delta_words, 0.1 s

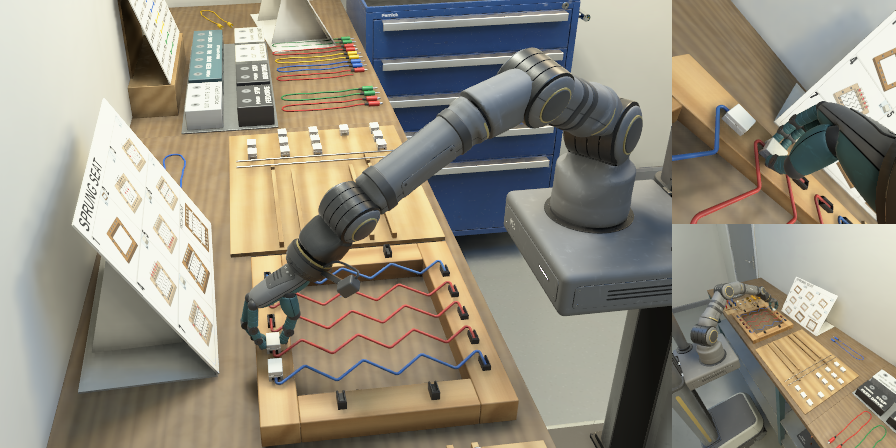R -103 691 860, -3 100 0, -99 -3 -13, 15, tips 13 24 104, 20 52 106, 6 52 106. Base. Camera 743, -1 51 86, 100 2 0

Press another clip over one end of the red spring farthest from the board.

R right 2 up 15 away 23 open 1t500499500i500500500m500500500 B500500500
